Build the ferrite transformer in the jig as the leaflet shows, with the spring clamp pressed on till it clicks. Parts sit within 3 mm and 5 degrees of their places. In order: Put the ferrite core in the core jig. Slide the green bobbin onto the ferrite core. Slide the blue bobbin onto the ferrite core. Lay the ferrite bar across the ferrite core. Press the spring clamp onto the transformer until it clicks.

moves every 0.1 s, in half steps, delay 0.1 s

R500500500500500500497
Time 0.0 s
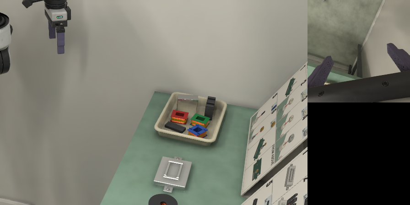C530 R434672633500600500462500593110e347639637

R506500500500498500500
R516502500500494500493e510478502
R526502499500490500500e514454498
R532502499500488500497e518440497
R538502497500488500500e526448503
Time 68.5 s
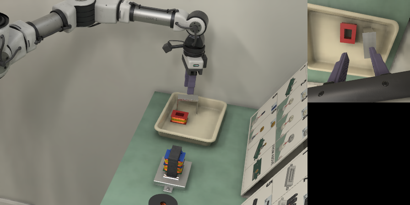C530 R543703628500600500492500600042e453644637

R503526526500514500500
R504528516
R504524506
R502514502
hold
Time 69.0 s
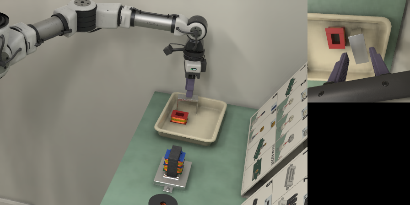C530 R544709632500600499500501600042e454647636

hold
hold
R500502500
R498506500
R498510500
R500512500
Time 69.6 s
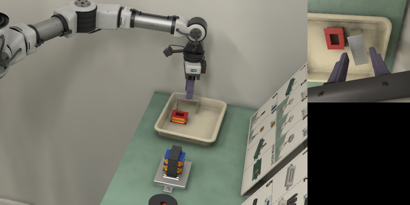C530 R544710633500600500500500600042e454648637

R500514498
R500516498
R500514500
R502510500
R500506500
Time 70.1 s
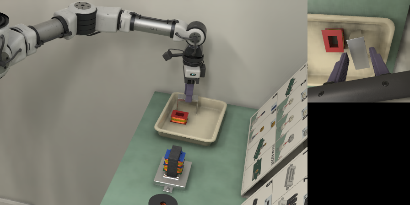C530 R544713633500600500500500600042e454650637

hold
hold
hold
R502500500500500500460
R502500500500500500460
R500500500500500500460
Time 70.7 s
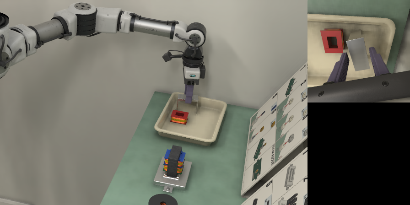C530 R544714633500600500500500600042e454650637

hold
R500500500500500500462
hold
hold
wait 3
R498490500
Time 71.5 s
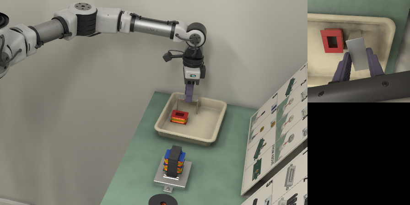C530 R544714633500600500500500600031e454650637

R498480498e494484502
R498472498e498478500
R500468496
R500464496
R498458492
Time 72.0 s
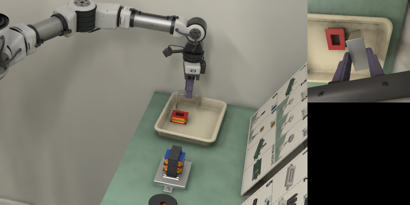C530 R544707632500600500500500600031e454646637

R496458486
R497456480500498500500
R497454474500490500500
R495454468500484500500e500468496
R493458460500480500500
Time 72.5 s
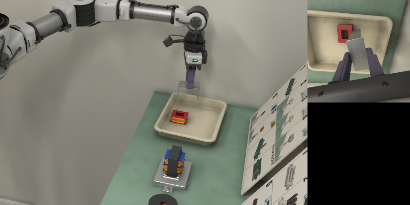C530 R543696626500600500494500600031e453640636

R491458452500478500500
R490464444500474500500
R490468438500474500500
R490474434500472500500
R490478434500470500500e506478490
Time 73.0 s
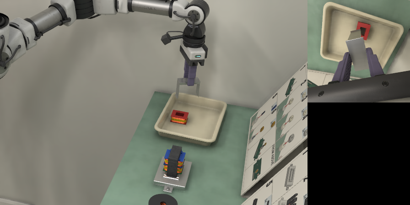C530 R541688612500600500472500596031e453635635

R488482432498470500500e508476488
R486486430498468500500
R486488428500468500500
R488488428500466502500
R488492426500466502500
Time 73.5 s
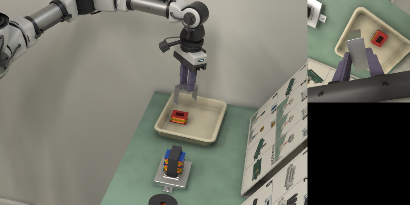C530 R538684594500600500447500585031e455630632

R486496426498466500500e514484482
R486496426498468500500e515482480
R488496428500466500500e517482476
R490498426500466500500e521488475
R492498430500466500500e521490475
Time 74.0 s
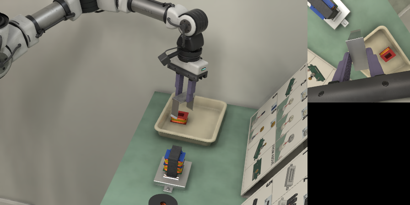C530 R535683576500600500424500565031e460626626

R490500434500468500500e519488475
R488502436500470500500e517486474
R488506438500472500500
R492508442498472500500
R493510448498474500500
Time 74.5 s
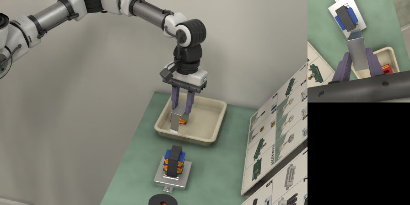C530 R532684560500600500410500543031e465624620

R493512452500476500500
R493514456500476500500
R493514462500478500500
R495516470500484500500
R497516476500490500500
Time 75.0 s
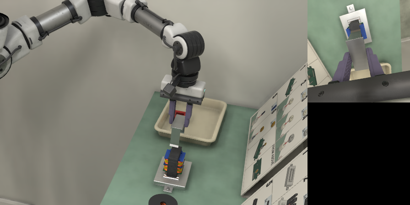C530 R531688549500600500403500524031e469624615

R498518484e506498490
R500518490e504500494
R500516494
R498512496
R500508498
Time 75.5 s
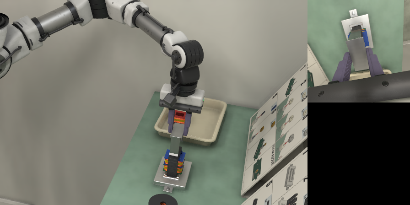C530 R530692546500600500403500522031e470625613

R500506500
R500504500
hold
R500502500
hold
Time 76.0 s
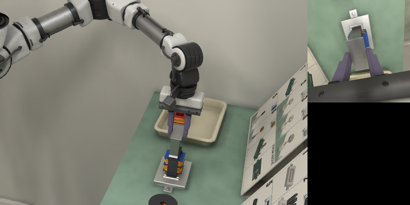C530 R530693546500600500403500523031e470626613

hold
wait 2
R498502498
R498504498
R498506498
R498506500
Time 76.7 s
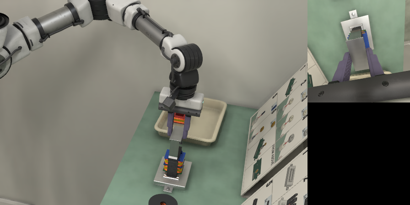C530 R530694546500600500403500523031e471626613

hold
R500504502
hold
R500504502
R502504502
